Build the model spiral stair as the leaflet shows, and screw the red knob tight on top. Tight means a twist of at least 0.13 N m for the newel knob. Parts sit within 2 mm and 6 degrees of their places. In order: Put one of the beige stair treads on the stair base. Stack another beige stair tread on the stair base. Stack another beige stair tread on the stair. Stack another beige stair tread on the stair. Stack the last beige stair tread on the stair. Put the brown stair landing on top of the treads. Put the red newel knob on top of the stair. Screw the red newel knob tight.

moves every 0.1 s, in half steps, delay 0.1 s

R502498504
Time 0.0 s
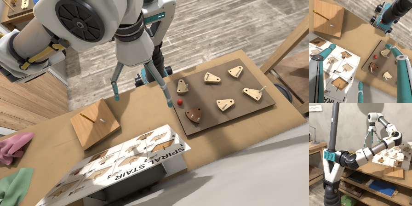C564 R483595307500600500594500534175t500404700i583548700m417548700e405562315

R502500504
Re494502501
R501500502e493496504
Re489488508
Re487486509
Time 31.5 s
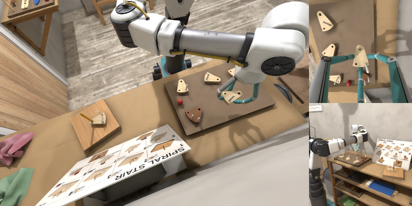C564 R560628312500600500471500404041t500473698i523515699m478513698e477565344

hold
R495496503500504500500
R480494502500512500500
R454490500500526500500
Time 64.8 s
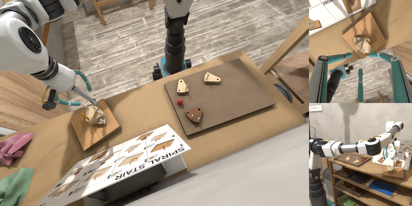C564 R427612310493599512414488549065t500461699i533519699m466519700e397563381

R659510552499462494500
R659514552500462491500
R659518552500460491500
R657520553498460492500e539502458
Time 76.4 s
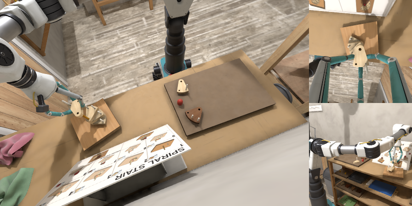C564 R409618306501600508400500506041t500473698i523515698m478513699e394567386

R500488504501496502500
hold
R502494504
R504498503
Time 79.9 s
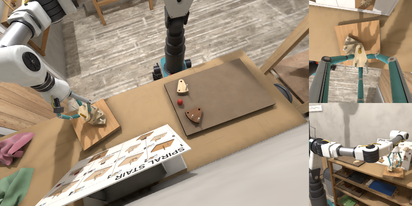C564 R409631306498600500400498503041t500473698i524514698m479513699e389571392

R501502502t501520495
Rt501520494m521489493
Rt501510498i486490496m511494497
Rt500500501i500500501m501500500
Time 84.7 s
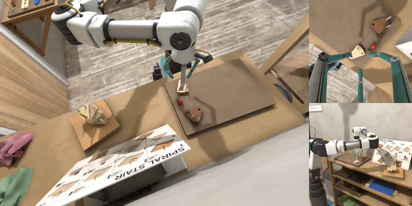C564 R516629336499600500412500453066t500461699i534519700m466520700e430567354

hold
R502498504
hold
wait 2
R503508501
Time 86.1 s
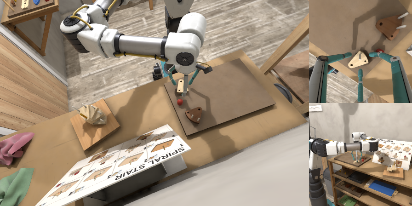C564 R518644336500600500412500453066t500461699i534519700m466520700e432575353

R502508504
hold
Rt500503500i497498500m503499500
R501498502t500508500i492496500m507496500
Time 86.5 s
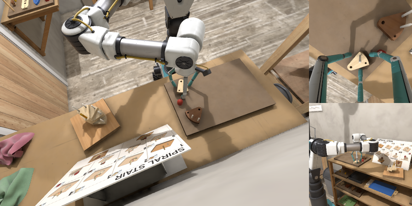C564 R519647336500600500412500453066t500461699i534519700m466520700e432576353

Rt500512500i490494500m510494500
Rt500508499i489494498m511494498
Rt500501500i499499500m501499500
Rt500503499i497498499m503498499
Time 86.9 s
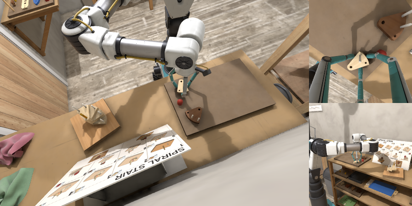C564 R518647336500600500412500453045t500471699i524514700m475515700e431576353

Rt500513498i488493497m512492497
Rt500522494i475485491m525485492
R502496504t500526492i469482488m532481488
R502484504t500521493i474484490m527483490
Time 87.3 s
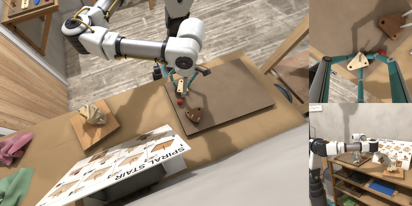C564 R518647336500600500412500453042t500473699i522513699m476515699e431576353

R501468502t500517495i478486492m522484492
R501440502t500515496i481487493m519485493
R500422500t500514497i482488494m518486494
R498422501m518487494
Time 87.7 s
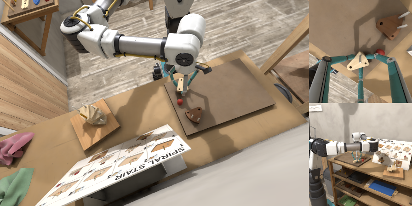C564 R518643336500600500412500453041t500473698i522513699m476515699e431574353

R497438499i483489494m519487494
R496462502m518488494
Rt500514497i484490495
Rm517488495
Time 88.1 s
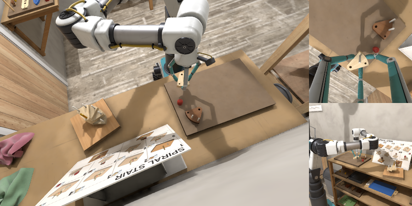C564 R518632335500600500412500453041t500473699i522513699m476514699e431570353

Rt500513497i485490495
hold
Ri486490495m516489495
R496494500500504500500t500513497
R482490496500512500500
R457482487500528500500m516488495
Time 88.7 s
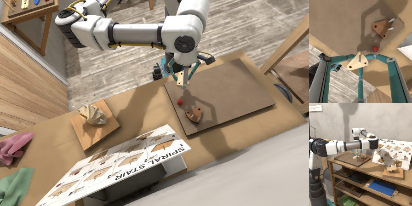C564 R517631335500600500412500453042t500472699i522513699m476514699e431569353

R427474479499548498500e438486536
R404466470499564498500
R389460467499574498500
R383460466499578498500
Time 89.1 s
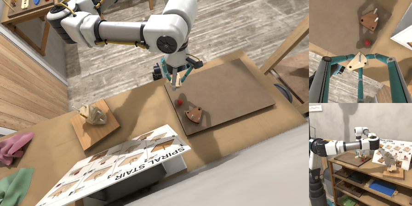C564 R507628332501600499403501475042t500472699i522513699m476514699e423567358

R381458465499580498500
R380458463499580498500
R378458464501580497500
R378460464501580497500
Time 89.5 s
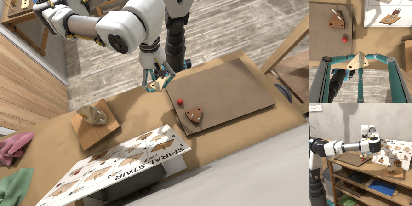C564 R487622326502600499402502520042t500472699i522513699m476514699e409566368

R378464464501582497500
R377470463499582498500
R377478463501580497500e456496554
R375486464501580497500
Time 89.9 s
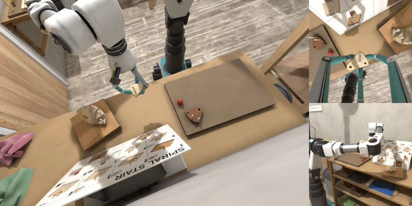C564 R467616319504600498422504562042t500472699i522513699m476514699e400566377

R375494464501580497500
R375498464501580497500
R378500464501578497500
R394500469501568497500
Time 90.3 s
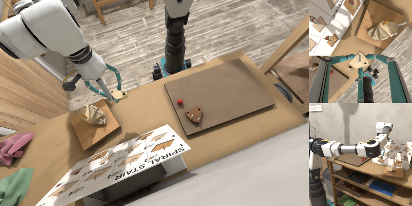C564 R446615312505600497458505590042t500472699i522513699m476514699e394566385

R419498476501552497500
R448498485499532498500
R476498493500516500500
Rm516487495
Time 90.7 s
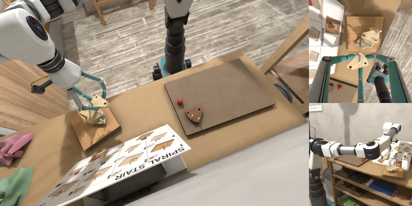C564 R431615307506600496489504599042t500472699i522513699m476514699e392567389

R501496502
hold
R502496504498500501500
hold
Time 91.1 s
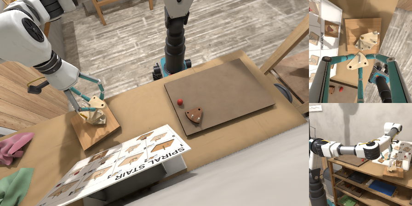C564 R429615307506600496492504600042t500472699i522513699m476514699e392567389

hold
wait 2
R496496502i486489496
R488498500
R473498497
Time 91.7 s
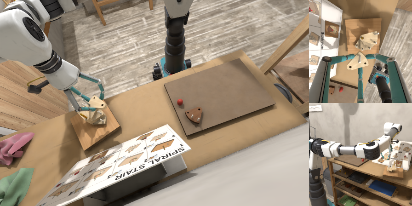C564 R429615307505600496492505600041t500472699i522513699m476514699e391567389

R458500494
R442500491499500498500i487490496m515488495
R432500489
R425500488
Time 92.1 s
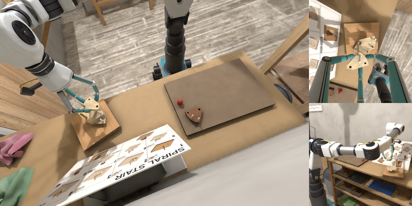C564 R423615305506600496492505600042t500472699i522512699m476514699e391567390

R424500489t500512497i488491496m514488495
R429500491
R439500492
R456500494t500514496i487490495
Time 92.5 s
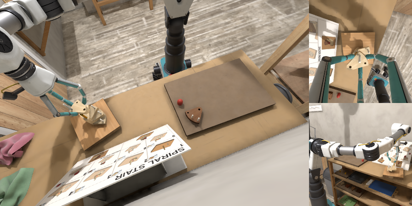C564 R411616303507600496492505600042t500472699i522512699m476513699e390568391

R470498496t500515496i486489495m516488495
R484500500
R494502501t500517496i484488495m518486494
R499506503i484488494m519486493
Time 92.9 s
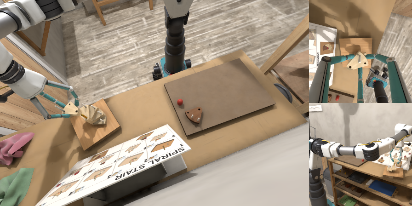C564 R404616302507600496492505600041t500472699i522512699m476513699e390568391

R502508504
R505504502m518486494
R507500501
R509498500500500504500
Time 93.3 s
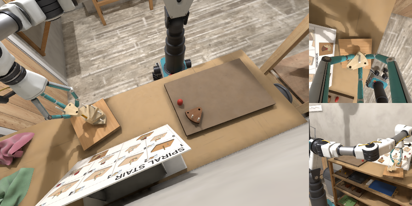C564 R404618302506600495492505600041t500472699i522512699m476513699e390568392

R510500501501500511500
R510502501502500517500
R510502501502498520500e508490486
R508500502
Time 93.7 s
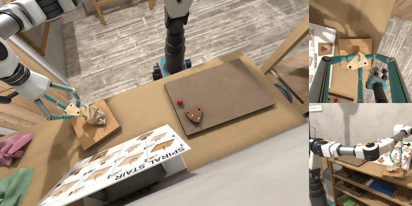C564 R405619302502600496492504600041t500472699i522512699m476513699e390568391

hold
hold
hold
Rt499516496i485488495
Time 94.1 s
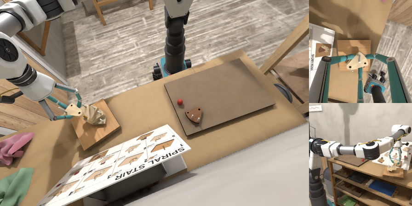C564 R405619302496600497491503600041t500472699i522512699m476513699e391567390

R504498503501500502500
R504500503500500504500
R504504503
R504508503
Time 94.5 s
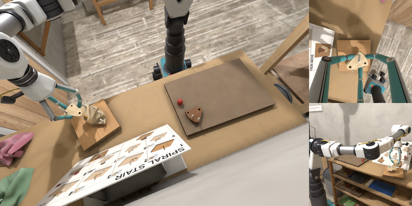C564 R405619302494600497491503600041t500472699i522512699m476513699e391567390

R502510504
hold
hold
hold
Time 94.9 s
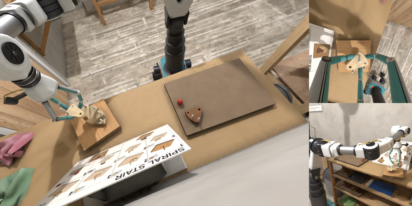C564 R405621302494600497491503600041t500472699i522512699m476513699e391567390

R501506502503500496500
R498514501506502490500
R497526499506500490500
R497532499505496493500
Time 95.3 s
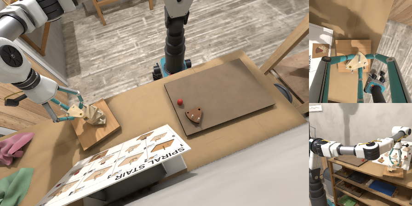C564 R405623302497600499491501600041t500472699i522512699m476513699e391567389

R497530499
R500524500
R501514502
hold
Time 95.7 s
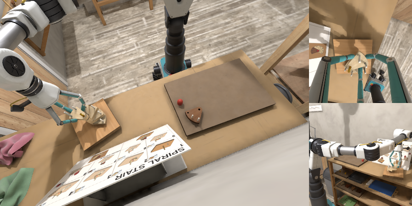C564 R404628301499600500489499599041t500472699i522512699m476513699e391569389

hold
Rt500512497i489492496m513489495
Rt500504499i496497499m504496499
Rt500499500i501500500m499500500
Rt500499500i501501500m499501500
Rt500499500i502501500m499501500
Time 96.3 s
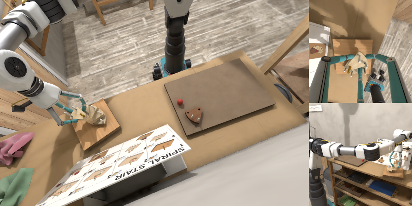C564 R404629301499600500489500599044t500470699i523512699m475514699e391569389

Rt500498500i502501500m498501500
Rt500496500i503502500m497501500
hold
Rt500499500i504503500m498501500
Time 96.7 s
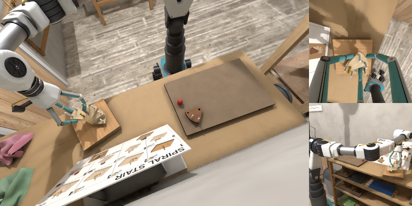C564 R404629301499600500489500599049t500467699i525514699m472515699e391569389

Rm499501500
Ri503502500
hold
Rt500499500m500501500
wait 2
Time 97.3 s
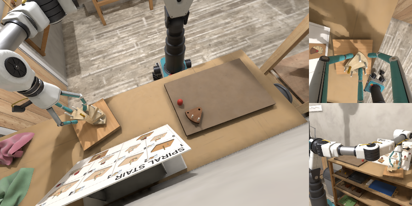C564 R404629301499600500489500599056t500466699i530517699m471517699e391569389

R502482504
R502462504
R502430504
R508406502500498500500
R530396502500488500500
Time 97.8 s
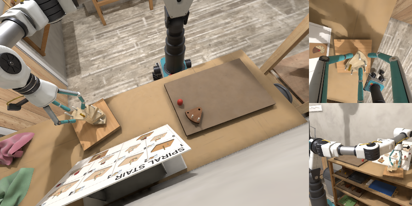C564 R404624301499600500489500599056t500465699i530517699m471517699e392568388

R559404504500476500500t500497500i503502500m496502500
R599434503500466500500t500491500i508505500m492505500
R630468504501464502500t500491500i508505500m492505500e526486465
R650496502501462502500e528492464
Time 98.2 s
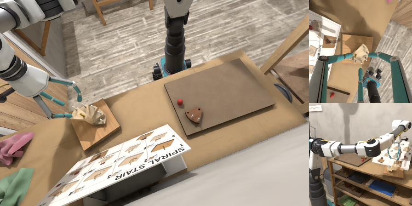C564 R412609301500600500479500598064t500462699i533519699m467519699e395564385

R657508503500462500500
R659516504502462499500
R658522505501464497500
R658532505501464497500
